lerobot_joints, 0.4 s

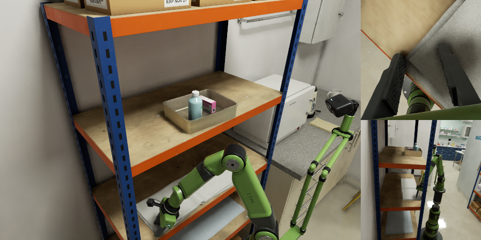R joints -34 21 124 36 15 114, 329 261 959, 26 35 -90, 85 -53 4, 45. Camera -253 595 1875, 67 -54 -50, -63 -78 -1
{"j1.pos": -33.8, "j2.pos": 21.3, "j3.pos": 124.0, "j4.pos": 35.8, "j5.pos": 14.9, "j6.pos": 114.5, "grip.pos": 43}

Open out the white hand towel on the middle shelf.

{"j1.pos": -33.9, "j2.pos": 21.5, "j3.pos": 123.7, "j4.pos": 34.0, "j5.pos": 15.2, "j6.pos": 116.3, "grip.pos": 34}
